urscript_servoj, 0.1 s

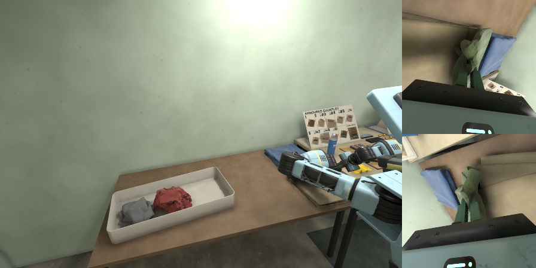R joints 101 32 -95 110 39 -71 -4, 559 -86 137, 64 12 -76, -76 0 -64, 7. L joints 113 32 -110 111 42 -63 5, 559 96 138, 64 -12 -76, 76 0 65, 8. Torso joints 454. Base. Camera -329 897 906, 91 -13 -40, -18 -98 -9
servoj([1.7624, 0.5633, -1.6643, 1.9254, 0.6749, -1.2349, -0.0723]) # right
rq_move(240) # right
servoj([1.9690, 0.5552, -1.9125, 1.9420, 0.7268, -1.1027, 0.0845]) # left
rq_move(237) # left
set_torso([0.454])
set_base([0.000, 0.000, 0.0000])

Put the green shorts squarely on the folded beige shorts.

servoj([1.7262, 0.5777, -1.6856, 1.9912, 0.5781, -1.2617, -0.0093]) # right
rq_move(243) # right
servoj([1.9445, 0.5592, -1.9429, 2.0025, 0.6287, -1.1387, 0.1640]) # left
rq_move(242) # left
